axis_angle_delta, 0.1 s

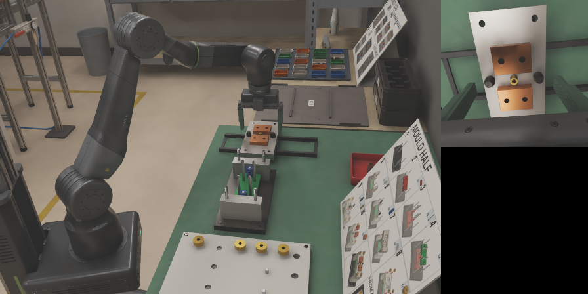R 588 230 60, 0 0 -100, 94 -34 0, 110. Camera 349 -964 742, 7 85 -53, 99 -13 -7

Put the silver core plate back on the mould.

position: 0.0 0.0 -0.5; rotation: 0.94 -0.29 -0.15 0.1
